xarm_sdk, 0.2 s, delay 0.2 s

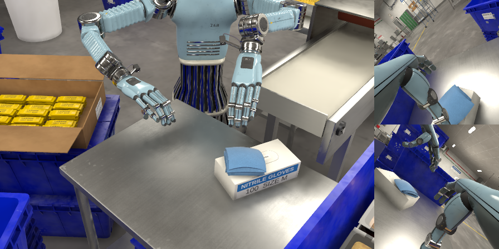R 701 -192 166, 27 25 -93, 69 62 37, 108, tips 16 23 127, 25 155 127, 6 155 127, -11 156 123, -28 154 104. L 764 51 240, -4 5 -100, -96 27 5, 108, tips 16 -10 119, 25 -171 118, 6 -170 117, -11 -170 113, -28 -167 91. Camera 1676 -138 881, -79 3 -61, 4 100 0
right.set_servo_cartesian([700.7, -192.0, 165.9, 158.2, -0.2, 132.3])
right.set_gripper_position(850)
right.move_thumb(16.1, 22.7, 126.6)
right.move_index(25.0, 155.4, 127.4)
right.move_middle(6.4, 155.3, 127.2)
right.move_ring(-11.1, 155.6, 122.6)
right.move_little(-27.7, 154.2, 104.4)
left.set_servo_cartesian([763.8, 50.9, 239.8, 177.0, 2.0, -105.9])
left.set_gripper_position(850)
left.move_thumb(16.1, -10.4, 119.5)
left.move_index(25.3, -170.7, 118.0)
left.move_middle(6.5, -170.0, 117.4)
left.move_ring(-11.2, -170.5, 113.2)
left.move_little(-28.5, -167.1, 90.9)

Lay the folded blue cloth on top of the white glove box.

finish()
